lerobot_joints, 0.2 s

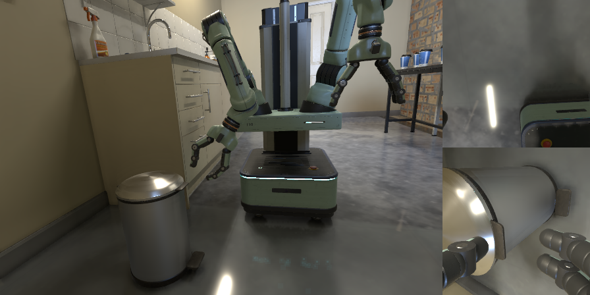R joints -6 54 0 104 -97 66 -34, 613 -293 409, 14 -56 -82, 10 83 -55, 54, tips 0 -42 177, 15 34 178, -15 34 178. L joints -35 24 -37 107 -24 63 77, 540 242 624, 0 0 -100, 0 -100 0, 152, tips 0 92 177, 15 -91 178, -15 -91 178. Torso joints 110. Camera 1388 -3 686, -94 -26 -24, -25 97 -7
{"right_j1.pos": -6.0, "right_j2.pos": 53.7, "right_j3.pos": 0.2, "right_j4.pos": 104.0, "right_j5.pos": -96.6, "right_j6.pos": 66.2, "right_j7.pos": -33.6, "right_grip.pos": 35, "right_thumb_x.pos": 0.0, "right_thumb_y.pos": -42.0, "right_thumb_z.pos": 177.0, "right_index_x.pos": 15.2, "right_index_y.pos": 34.4, "right_index_z.pos": 178.3, "right_middle_x.pos": -15.2, "right_middle_y.pos": 34.4, "right_middle_z.pos": 178.3, "left_j1.pos": -34.7, "left_j2.pos": 24.4, "left_j3.pos": -37.0, "left_j4.pos": 106.6, "left_j5.pos": -24.1, "left_j6.pos": 63.0, "left_j7.pos": 77.3, "left_grip.pos": 100, "left_thumb_x.pos": 0.0, "left_thumb_y.pos": 92.0, "left_thumb_z.pos": 176.6, "left_index_x.pos": 15.2, "left_index_y.pos": -90.6, "left_index_z.pos": 178.0, "left_middle_x.pos": -15.2, "left_middle_y.pos": -90.6, "left_middle_z.pos": 178.0, "t1.pos": 109.6}

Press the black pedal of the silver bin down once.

{"right_j1.pos": -6.0, "right_j2.pos": 53.7, "right_j3.pos": 0.1, "right_j4.pos": 104.0, "right_j5.pos": -96.6, "right_j6.pos": 66.2, "right_j7.pos": -33.6, "right_grip.pos": 29, "right_thumb_x.pos": 0.0, "right_thumb_y.pos": -36.0, "right_thumb_z.pos": 177.0, "right_index_x.pos": 15.2, "right_index_y.pos": 28.4, "right_index_z.pos": 178.3, "right_middle_x.pos": -15.2, "right_middle_y.pos": 28.4, "right_middle_z.pos": 178.3, "left_j1.pos": -34.7, "left_j2.pos": 24.4, "left_j3.pos": -37.0, "left_j4.pos": 106.6, "left_j5.pos": -24.1, "left_j6.pos": 63.0, "left_j7.pos": 77.3, "left_grip.pos": 100, "left_thumb_x.pos": 0.0, "left_thumb_y.pos": 92.1, "left_thumb_z.pos": 176.5, "left_index_x.pos": 15.2, "left_index_y.pos": -90.6, "left_index_z.pos": 178.0, "left_middle_x.pos": -15.2, "left_middle_y.pos": -90.6, "left_middle_z.pos": 178.0, "t1.pos": 109.7}
